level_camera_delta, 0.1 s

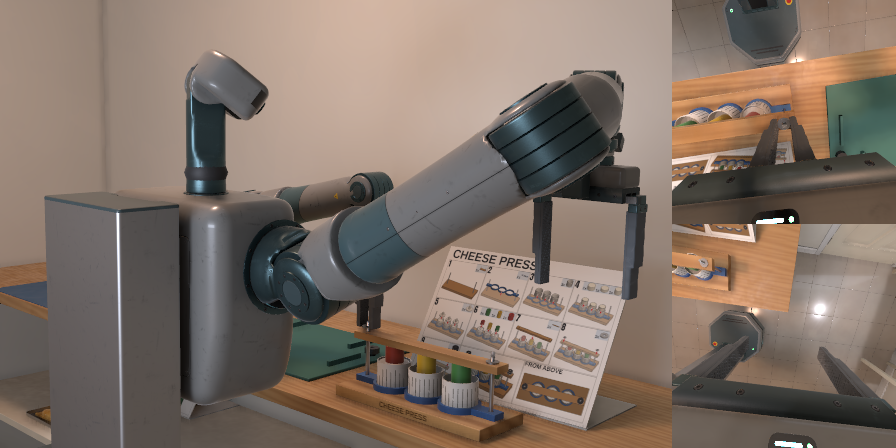R 351 262 1313, 0 100 0, 70 0 -72, 128. L 69 448 1830, 0 100 0, -70 0 71, 22. Base. Camera 592, 0 14 99, 100 -1 0

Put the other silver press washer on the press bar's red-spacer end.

R500500500500500500500 L499509501500500500490 B500500500
